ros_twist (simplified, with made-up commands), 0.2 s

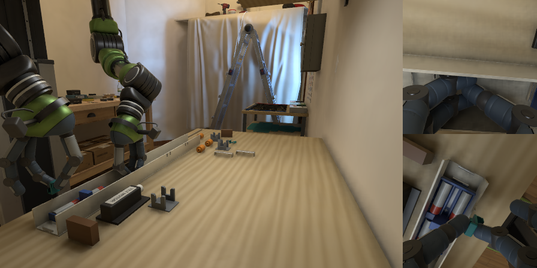R 392 -241 70, 0 0 -100, -83 -55 0, 21, tips 0 -9 145, 12 49 147, -12 10 145. L 415 -66 16, 0 -1 -100, 2 -100 1, 0, tips 0 0 142, 12 -2 144, -12 1 144. Base. Camera 781 -494 246, -37 90 -22, 93 38 0

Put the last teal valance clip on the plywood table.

right_twist: {linear: {x: -0.002, y: 0.003, z: 0.000}, angular: {x: 0.00, y: 0.00, z: 0.00}}
right_gripper: {position: 0.022}
right_thumb: {thumb_x: 0.000, thumb_y: -0.013, thumb_z: 0.001}
right_index: {index_x: 0.000, index_y: 0.000, index_z: 0.000}
right_middle: {middle_x: 0.000, middle_y: 0.000, middle_z: 0.000}
left_twist: {linear: {x: 0.000, y: 0.000, z: 0.000}, angular: {x: 0.00, y: 0.00, z: 0.00}}
left_gripper: {position: 0.000}
left_thumb: {thumb_x: 0.000, thumb_y: 0.000, thumb_z: 0.000}
left_index: {index_x: 0.000, index_y: 0.000, index_z: 0.000}
left_middle: {middle_x: 0.000, middle_y: 0.000, middle_z: 0.000}
cmd_vel: {linear: {x: 0.000, y: 0.000}, angular: {z: 0.00}}
